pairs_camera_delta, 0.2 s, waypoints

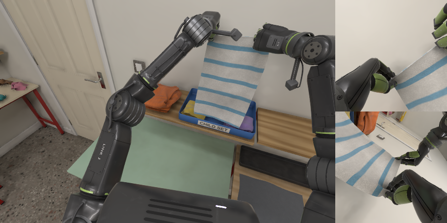R 342 -250 576, 37 -48 80, -93 -25 29, 0, tips 19 39 124, 21 56 126, 4 49 126, -12 47 121, -27 49 109. L 174 -296 632, 26 11 96, -27 96 -3, 0, tips 17 -37 125, 25 -51 126, 4 -51 127, -12 -47 121, -28 -50 110. Base. Camera 923, 0 -75 -67

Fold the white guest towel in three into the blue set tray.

R: position x=+1 y=+2 z=+9 rotation rx=+0.4 ry=-0.2 rz=+0.2 thumb thumb_x=-2 thumb_y=+21 thumb_z=-9 index index_x=-2 index_y=-14 index_z=-5 middle middle_x=+0 middle_y=-7 middle_z=-4 ring ring_x=+0 ring_y=+0 ring_z=+0 little little_x=-1 little_y=+0 little_z=+0 | L: position x=+1 y=+2 z=+9 rotation rx=+0.6 ry=+0.1 rz=-0.1 thumb thumb_x=+0 thumb_y=-25 thumb_z=-10 index index_x=-5 index_y=+15 index_z=-7 middle middle_x=+0 middle_y=+8 middle_z=-4 ring ring_x=+0 ring_y=+0 ring_z=+0 little little_x=+0 little_y=+0 little_z=+0 | base forward=+0 left=+0 turn_left=+0.0
